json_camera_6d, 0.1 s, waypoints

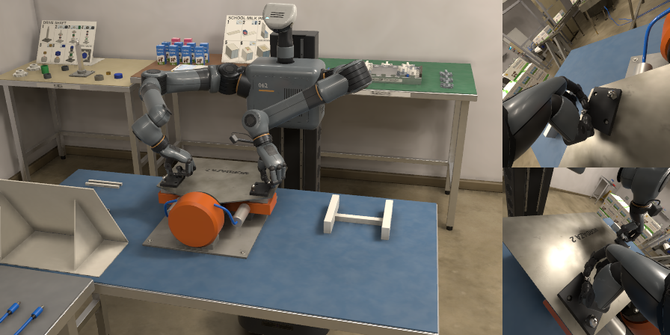R -237 35 2042, 2 90 44, 100 -4 5, 3, tips 17 31 107, 25 57 109, 6 44 73, -13 41 65. L 62 60 1965, 3 91 41, -56 -33 76, 3, tips 17 -31 107, 25 -57 108, 6 -44 73, -13 -40 64. Base. Camera 990, -3 -91 -41
{"right": {"position": [-0.237, 0.035, 2.042], "rotation": [-0.066, -0.436, 0.898, 0.998, -0.045, 0.052], "gripper": 0.003, "thumb": [0.017, 0.031, 0.107], "index": [0.025, 0.057, 0.109], "middle": [0.006, 0.044, 0.073], "ring": [-0.013, 0.041, 0.065]}, "left": {"position": [0.062, 0.060, 1.965], "rotation": [-0.828, 0.253, -0.501, -0.560, -0.327, 0.761], "gripper": 0.003, "thumb": [0.017, -0.031, 0.107], "index": [0.025, -0.057, 0.108], "middle": [0.006, -0.044, 0.073], "ring": [-0.013, -0.040, 0.064]}, "base": [0.000, 0.000, 0.000]}

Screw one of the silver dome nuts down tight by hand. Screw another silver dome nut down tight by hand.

{"right": {"position": [-0.239, 0.036, 2.040], "rotation": [0.485, -0.392, 0.782, 0.874, 0.189, -0.448], "gripper": 0.000, "thumb": [0.017, 0.033, 0.107], "index": [0.025, 0.053, 0.108], "middle": [0.006, 0.044, 0.070], "ring": [-0.013, 0.041, 0.060]}, "left": {"position": [0.062, 0.061, 1.963], "rotation": [-0.992, -0.028, 0.124, 0.125, -0.412, 0.903], "gripper": 0.001, "thumb": [0.018, -0.034, 0.106], "index": [0.025, -0.054, 0.107], "middle": [0.006, -0.044, 0.068], "ring": [-0.013, -0.041, 0.060]}, "base": [0.000, 0.000, 0.000]}
